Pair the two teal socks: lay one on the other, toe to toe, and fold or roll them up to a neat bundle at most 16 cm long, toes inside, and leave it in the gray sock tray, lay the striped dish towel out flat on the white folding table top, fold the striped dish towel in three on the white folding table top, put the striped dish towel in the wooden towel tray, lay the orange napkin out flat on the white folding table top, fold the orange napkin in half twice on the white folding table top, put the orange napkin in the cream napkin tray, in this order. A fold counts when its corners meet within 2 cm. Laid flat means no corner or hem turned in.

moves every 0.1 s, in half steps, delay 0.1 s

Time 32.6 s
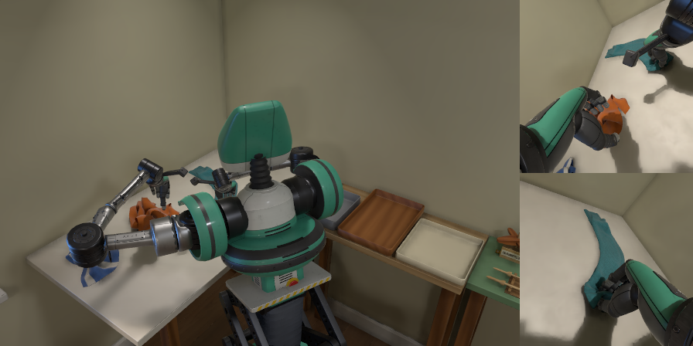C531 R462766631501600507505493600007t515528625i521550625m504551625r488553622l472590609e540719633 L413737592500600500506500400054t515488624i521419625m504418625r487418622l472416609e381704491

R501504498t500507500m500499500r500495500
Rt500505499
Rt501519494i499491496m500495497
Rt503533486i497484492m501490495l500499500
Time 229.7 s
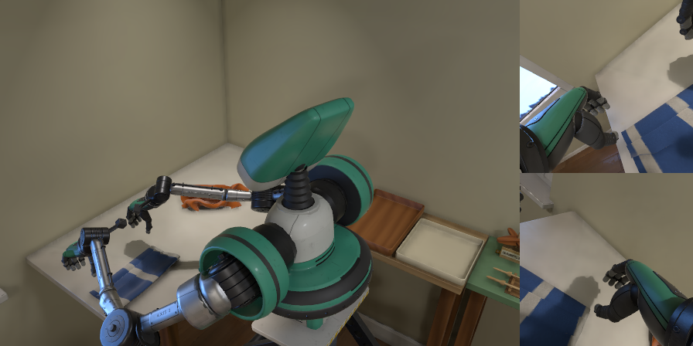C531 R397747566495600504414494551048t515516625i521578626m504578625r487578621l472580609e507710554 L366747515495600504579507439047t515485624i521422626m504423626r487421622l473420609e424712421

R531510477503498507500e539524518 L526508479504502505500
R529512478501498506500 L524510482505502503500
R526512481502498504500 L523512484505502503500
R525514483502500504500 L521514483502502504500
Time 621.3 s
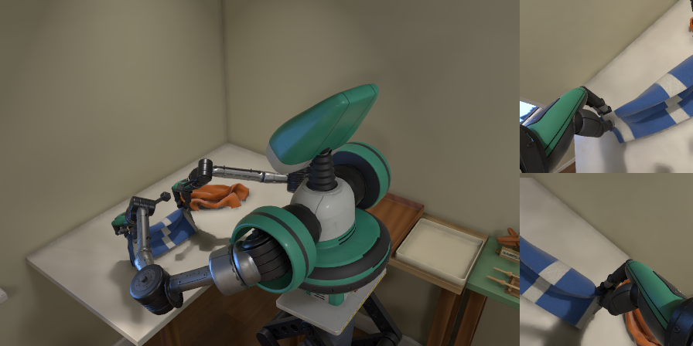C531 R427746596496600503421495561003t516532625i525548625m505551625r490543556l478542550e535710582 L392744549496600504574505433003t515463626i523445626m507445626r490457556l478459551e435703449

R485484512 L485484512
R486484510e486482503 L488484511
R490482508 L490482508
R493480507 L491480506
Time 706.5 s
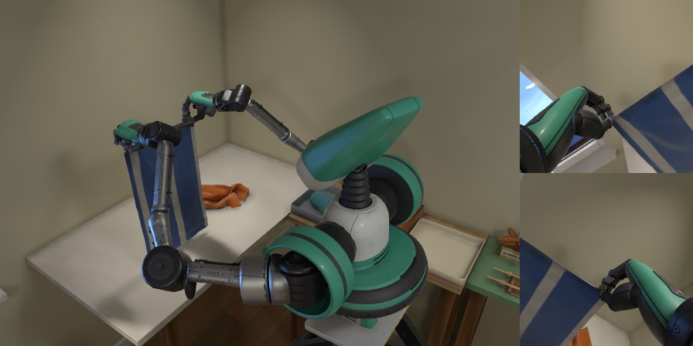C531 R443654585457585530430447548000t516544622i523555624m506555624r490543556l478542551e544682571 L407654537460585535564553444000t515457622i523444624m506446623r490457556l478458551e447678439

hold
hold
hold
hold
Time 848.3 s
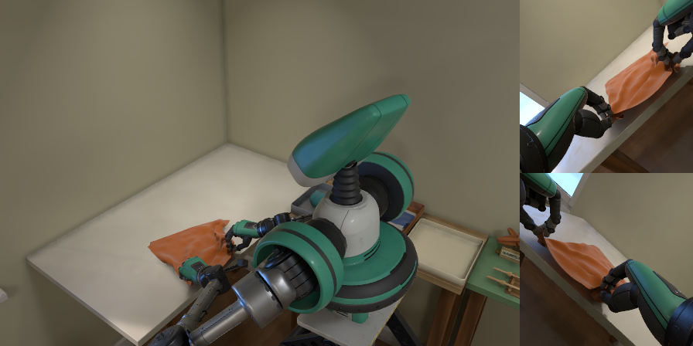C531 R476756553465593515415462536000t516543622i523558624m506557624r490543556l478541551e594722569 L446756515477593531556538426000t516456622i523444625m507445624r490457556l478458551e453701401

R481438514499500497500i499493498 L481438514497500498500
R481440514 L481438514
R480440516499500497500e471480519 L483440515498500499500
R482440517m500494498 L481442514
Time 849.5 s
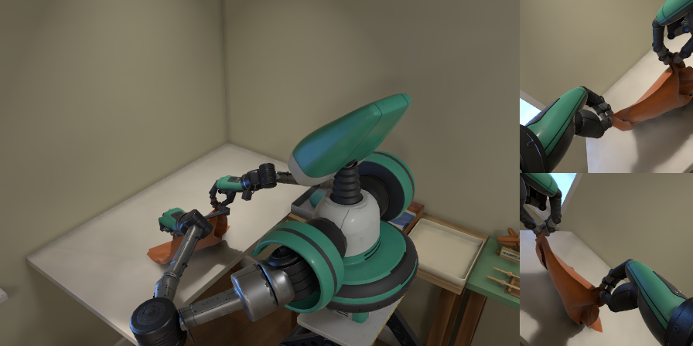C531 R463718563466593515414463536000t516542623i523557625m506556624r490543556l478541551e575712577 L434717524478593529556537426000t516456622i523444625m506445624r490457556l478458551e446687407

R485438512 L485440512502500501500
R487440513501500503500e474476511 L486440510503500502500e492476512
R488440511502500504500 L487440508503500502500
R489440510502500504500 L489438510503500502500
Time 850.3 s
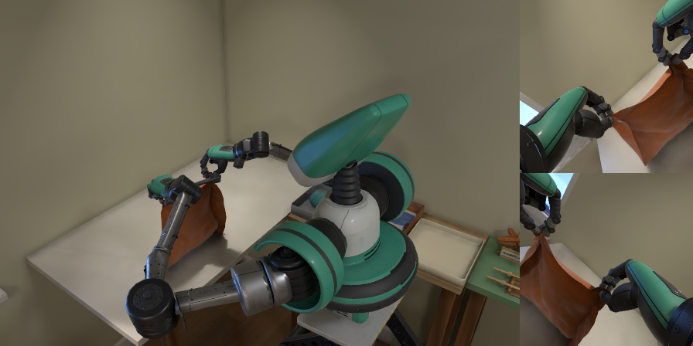C531 R458693567463592516415460535000t516542623i523557625m506557624r490543556l478541551e564704580 L429692528476591533555541427000t516456622i523444625m506445624r490457556l478458551e443680412

R494442506 L493444507503500502500
R494450506502500504500 L491450506e497478512
R495460504 L495462504501500503500
R496472502 L496472502
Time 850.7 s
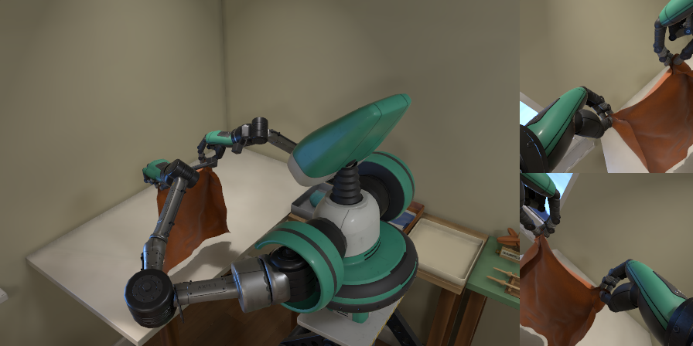C531 R456680568461590517417457535000t516542623i523557625m506557624r490543556l478541551e558698581 L427680530474590534555543428000t516456622i523444625m506445624r490457556l478458551e442675416

R499486502 L499486502502500501500
L500494500
R500498500
hold
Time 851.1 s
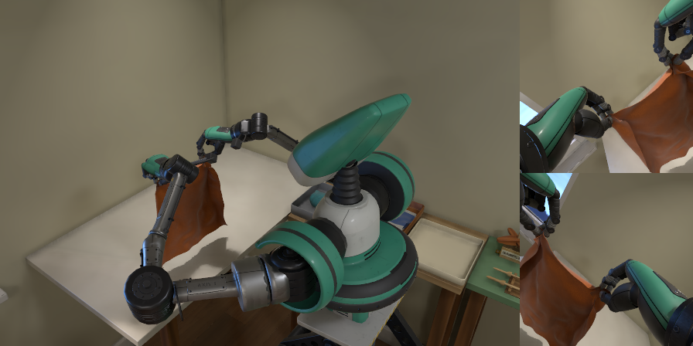C531 R456679569461590517417457535000t516542623i523557625m506557624r490543556l478541551e558697581 L427678530474590535554544428000t516456622i523444625m506445624r490457556l478458551e442674416

hold
hold
hold
hold
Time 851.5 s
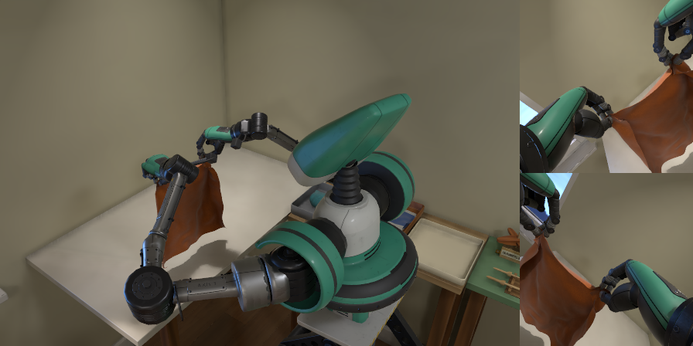C531 R456678569460590517417457535000t516542623i523557625m506557624r490543556l478541551e557697581 L427678530474590535554544428000t516456622i523444625m506445624r490457556l478458551e442674416

hold
hold
hold
hold
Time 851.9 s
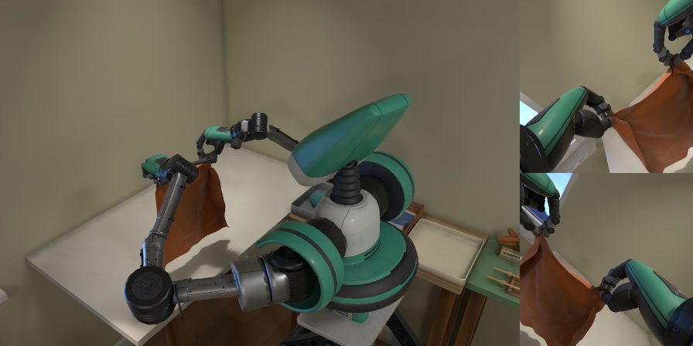C531 R456678569460590517417457535000t516542623i523557625m506557624r490543556l478541551e558697581 L427678530474590535554544428000t516456622i523444625m506445624r490457556l478458551e442674416

hold
hold
hold
hold
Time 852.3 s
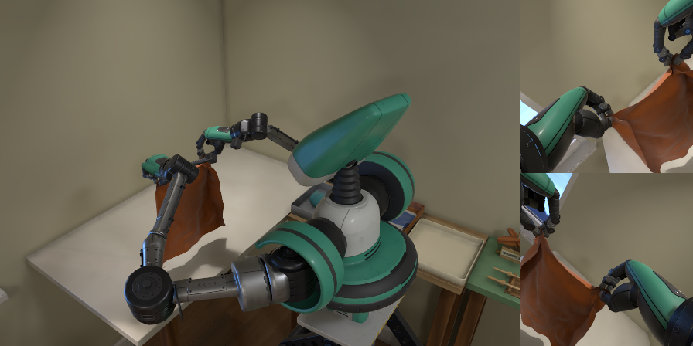C531 R456678569460590517417457535000t516542623i523557625m506557624r490543556l478541551e558697581 L427678530474590535554544428000t516456622i523444625m506445624r490457556l478458551e442674416

hold
hold
hold
hold
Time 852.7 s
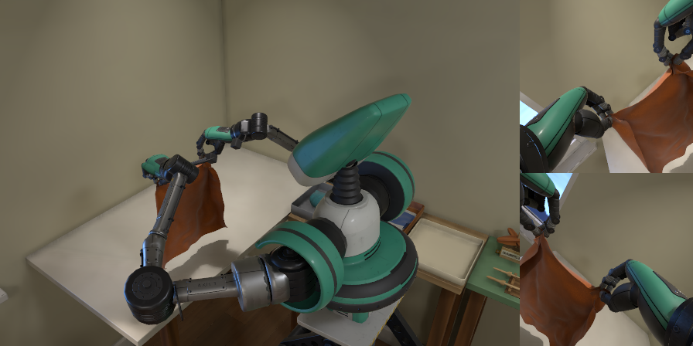C531 R456678569460590517417457535000t516542623i523557625m506557624r490543556l478541551e558697581 L427678530474590535554544428000t516456622i523444625m506445624r490457556l478458551e442674416

hold
hold
hold
hold
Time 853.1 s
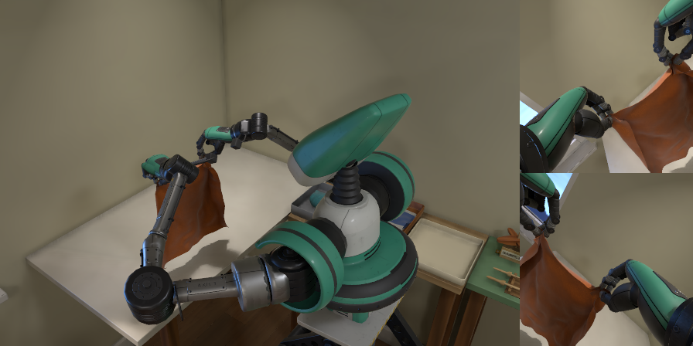C531 R456678569460590517417457535000t516542623i523557625m506557624r490543556l478541551e558697581 L427678530474590535554544428000t516456622i523444625m506445624r490457556l478458551e442674416

hold
hold
hold
hold
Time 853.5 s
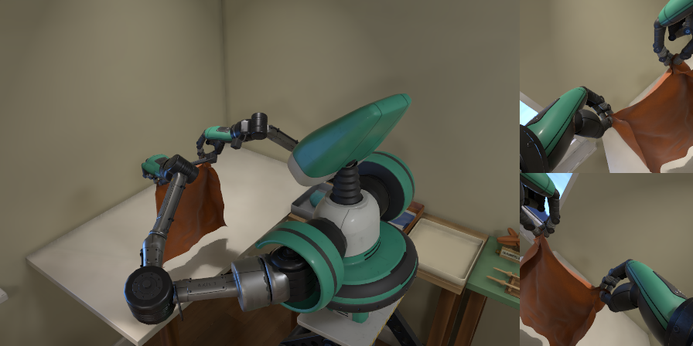C531 R456678569460590517417457535000t516542623i523557625m506557624r490543556l478541551e558697581 L427678530474590535554544428000t516456622i523444625m506445624r490457556l478458551e442674416

hold
hold
hold
hold
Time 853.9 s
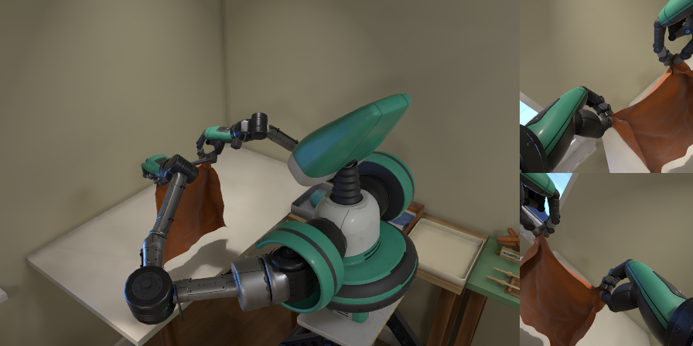C531 R456678569460590517417457535000t516542623i523557625m506557624r490543556l478541551e558697581 L427678530474590535554544428000t516456622i523444625m506445624r490457556l478458551e442674416

hold
hold
hold
hold
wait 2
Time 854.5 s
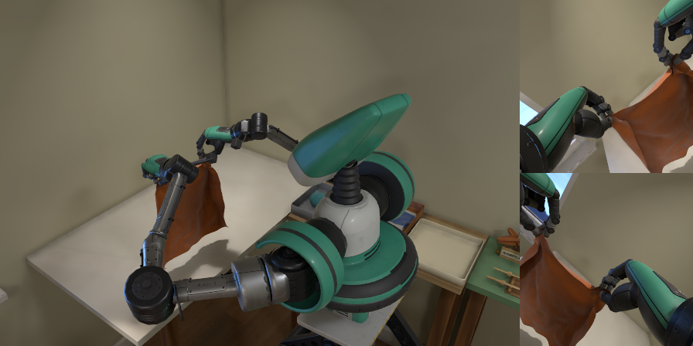C531 R456678569460590517417457535000t516542623i523557625m506557624r490543556l478541551e558697581 L427678530474590535554544428000t516456622i523444625m506445624r490457556l478458551e442674416

hold
hold
hold
hold
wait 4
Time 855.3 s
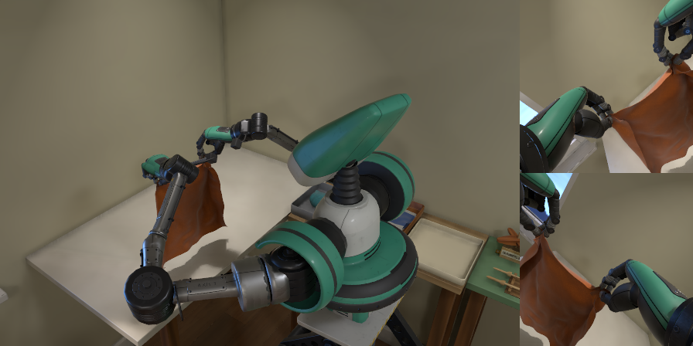C531 R456678569460590517417457535000t516542623i523557625m506557624r490543556l478541551e558697581 L427678530474590535554544428000t516456622i523444625m506445624r490457556l478458551e442674416

hold
hold
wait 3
R508500498500502500500 L506500494
R516500494 L511500490500498500500
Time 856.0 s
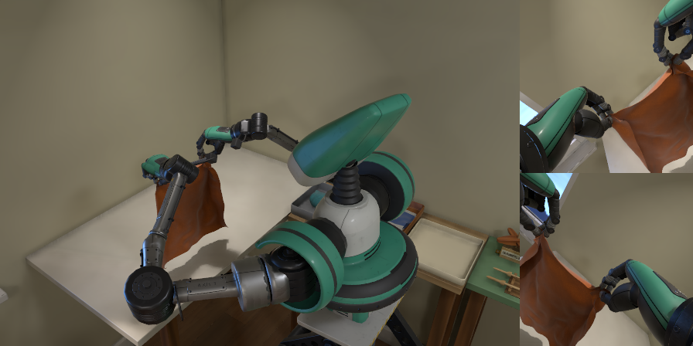C531 R456678569461590517417457535000t516542623i523557625m506557624r490543556l478541551e558697581 L427678530474590535554544428000t516456622i523444625m506445624r490457556l478458551e442674416

R524500489499502502500 L519500486
R530500486499502502500 L524500482500498500500
R531500485500502500500e519498508 L526500481500498500500
R529500485500504500500 L525502480500498500500
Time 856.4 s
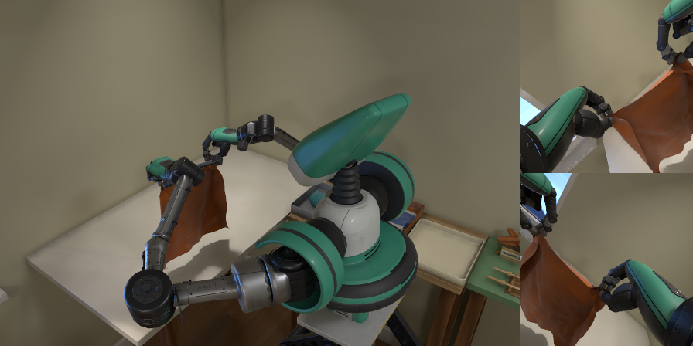C531 R462679566460590518418456536000t516542623i523557625m506556624r490543556l478541551e561698582 L432678526473590535555544429000t516456622i523444625m506445624r490457556l478458551e443674413

R529502485 L523504479500498500500
R527502484500502500500t501510496 L525504480500498500500
R527504484 L525506480
R525506483 L524506482
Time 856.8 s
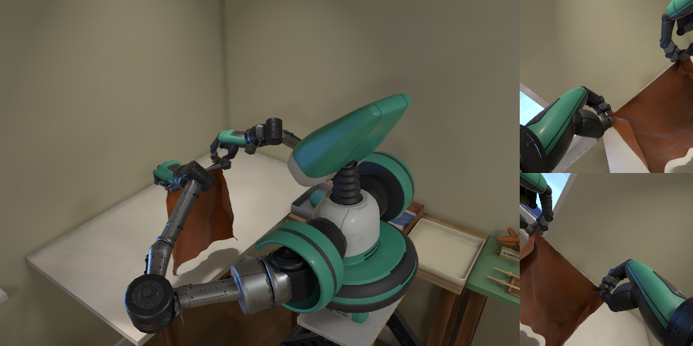C531 R467679563460590518419456538000t516544622i523556624m506555624r490543556l478541551e564698583 L436679523472590535556544430000t516456622i523444625m506445624r490457556l478458551e443675411

R525510483 L524508482
R524512482 L522512481
R521514483 L521512483
R517512485 L517512485
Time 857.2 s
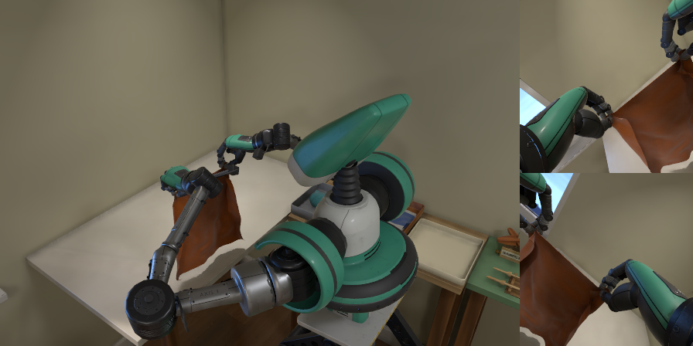C531 R473682559460590518419456538000t516544622i523556624m506555624r490543556l478541551e567699583 L441681519473590535556544430000t516456622i523444625m506445624r490457556l478458551e444675407

R515510488 L515510488
R510508492 L512506493
L505502496
hold
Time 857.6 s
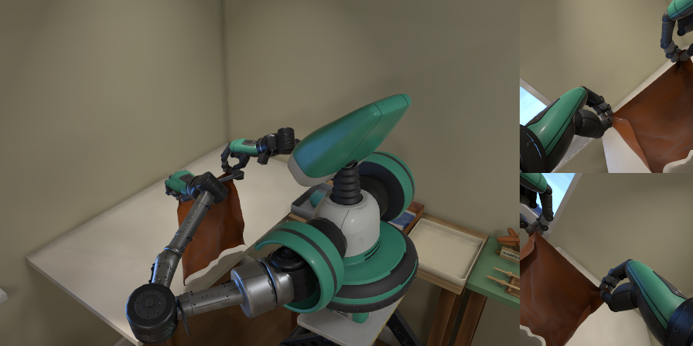C531 R475684557460590518419456538000t516544622i523556624m506555624r490543556l478541551e569701583 L444683517473590535556544430000t516456622i523444625m506445624r490457556l478458551e445676405

L500500500
hold
hold
hold
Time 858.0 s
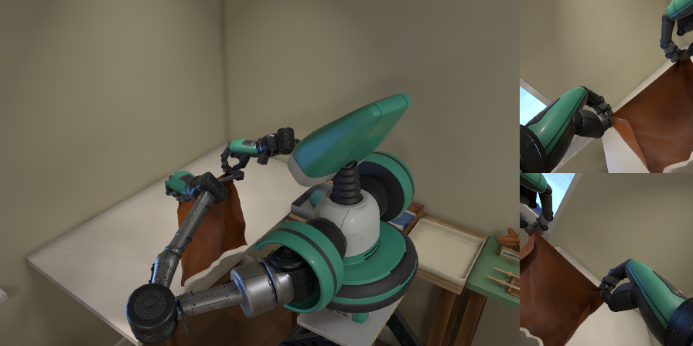C531 R475684557460590518419456538000t516544622i523556624m506555624r490543556l478541551e569701583 L444683517473590535556544430000t516456622i523444625m506445624r490457556l478458551e445676405

hold
hold
hold
hold
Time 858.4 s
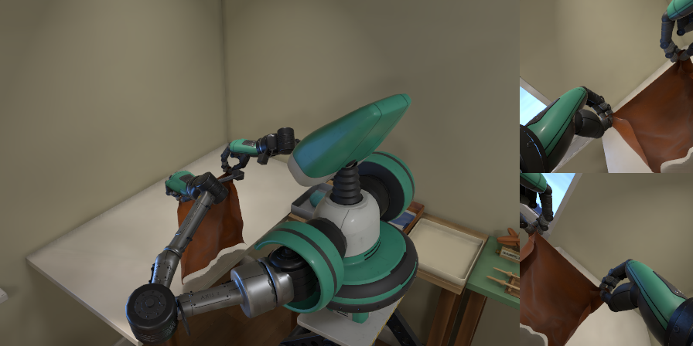C531 R475684557460590518419456538000t516544622i523556624m506555624r490543556l478541551e569701583 L444683517473590535556544430000t516456622i523444625m506445624r490457556l478458551e445676405

R501502498 L500502500
R500508500 L500510500498498499500e499496497
R501518503501502498500 L500520500
R498528506499502497500 L498528503498500499500
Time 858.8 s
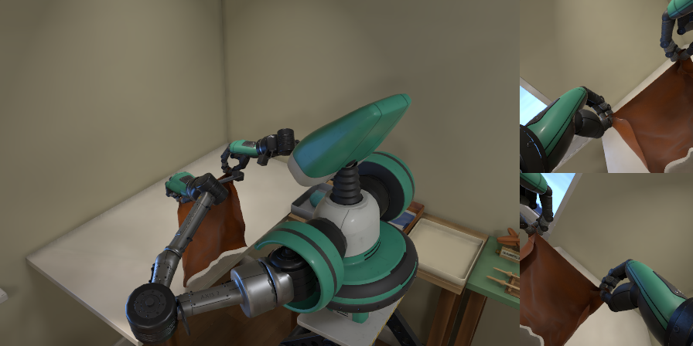C531 R475685557460590519419456538000t516544622i523556624m506555624r490543556l478541551e569701583 L444685517473590534557543430000t516456622i523444625m506445624r490457556l478458551e445675405

R495534508498500496500 L493536507497500498500
R488534511498500496500 L488536511497500498500
R481534514499500494500 L483534515497500498500
R477530516 L476530518497500498500
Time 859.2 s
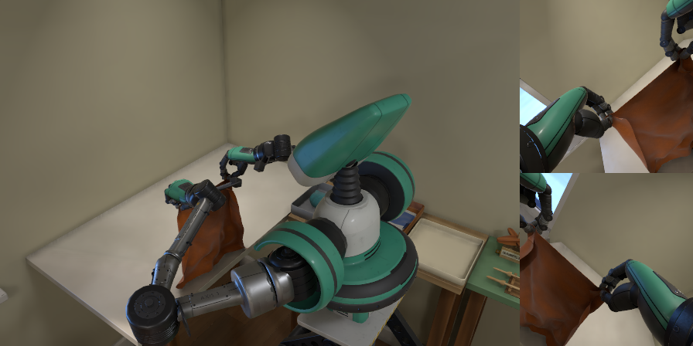C531 R473693559464591518417460539000t516544622i523556624m506555624r490543556l478541551e572704582 L442693519474591532558541429000t516456622i523444625m506445624r490457556l478458551e445678406

R475530520498500496500 L475530520495500497500
R475530520498500496500 L474528519
R474530519498500496500 L474528519497500498500
R475528517498500496500 L475530520498500496500
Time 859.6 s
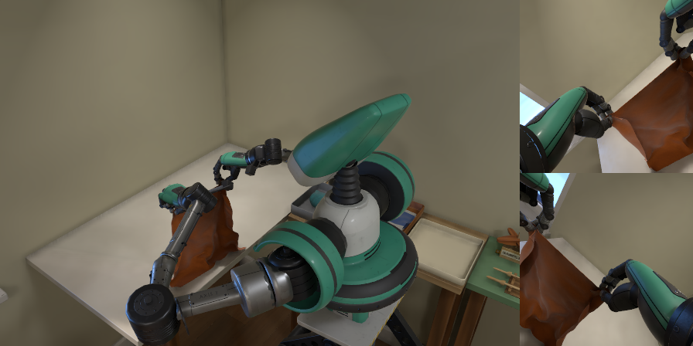C531 R468699563466593516416462539000t516544622i523556624m506555624r490543556l478541551e571705581 L437699523476593529558538428000t516456622i523443625m506445624r490457556l478458551e444680408

R476526518498500496500 L476530518498500496500
R475528520499500497500 L476528518497500498500
R475528520499500497500 L476528518497500498500
R478528519498500496500 L478528519497500498500e496502517
